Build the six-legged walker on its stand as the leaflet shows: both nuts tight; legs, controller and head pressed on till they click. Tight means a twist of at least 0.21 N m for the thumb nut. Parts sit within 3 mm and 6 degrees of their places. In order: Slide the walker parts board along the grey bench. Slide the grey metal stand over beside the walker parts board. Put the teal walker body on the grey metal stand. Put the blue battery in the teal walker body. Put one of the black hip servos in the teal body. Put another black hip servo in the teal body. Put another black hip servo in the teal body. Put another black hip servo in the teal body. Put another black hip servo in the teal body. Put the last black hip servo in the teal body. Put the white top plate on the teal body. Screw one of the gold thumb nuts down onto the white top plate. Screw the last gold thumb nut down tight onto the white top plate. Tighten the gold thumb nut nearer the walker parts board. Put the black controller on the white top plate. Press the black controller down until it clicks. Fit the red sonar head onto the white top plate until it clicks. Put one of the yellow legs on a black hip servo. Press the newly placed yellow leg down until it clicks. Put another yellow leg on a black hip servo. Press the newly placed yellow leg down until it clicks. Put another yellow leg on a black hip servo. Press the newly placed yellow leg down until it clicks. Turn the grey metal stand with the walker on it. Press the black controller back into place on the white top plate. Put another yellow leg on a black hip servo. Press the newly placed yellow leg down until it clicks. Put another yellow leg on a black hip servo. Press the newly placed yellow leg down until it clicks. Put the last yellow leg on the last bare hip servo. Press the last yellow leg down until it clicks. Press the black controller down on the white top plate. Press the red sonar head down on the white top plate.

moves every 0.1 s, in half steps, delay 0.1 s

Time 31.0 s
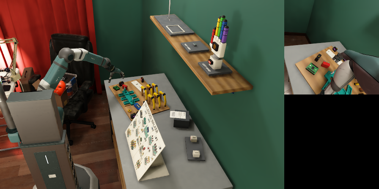C535 R451777694490599505578505562096t515482620i521612621m504612622e382681615

R579500418498514495500
R578500420498512495500
R578500420497512497500
R576502419497512497500
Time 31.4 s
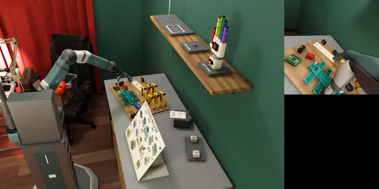C535 R467777677494600504584503554096t515482620i521612621m504612622e388681609

R576500421497512497500
R577498421497512497500
R578500420497512497500
R578500420498512495500
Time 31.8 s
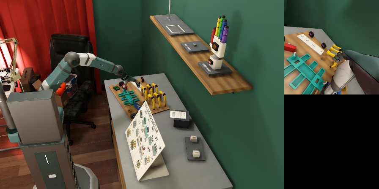C535 R484777660496600502589503546096t515482620i521612621m504612622e394683603

R576500419498510495500
R576500419495510496500
R576500419497510497500
R576500421497510497500
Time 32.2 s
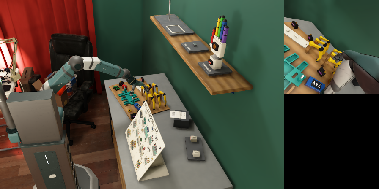C535 R500777644499600500592501538096t515482620i521612621m504612622e401688598

R576500421497510497500
R576500421495508496500
R575510423495508496500
R568524428497508497500
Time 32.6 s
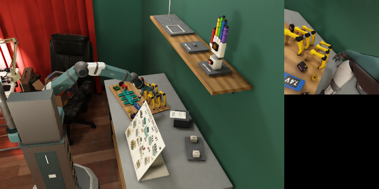C535 R516777627501600497595500532096t515482620i521612621m504612622e410696592

R549554449497506497500
R527578472
R510586487
R502578494
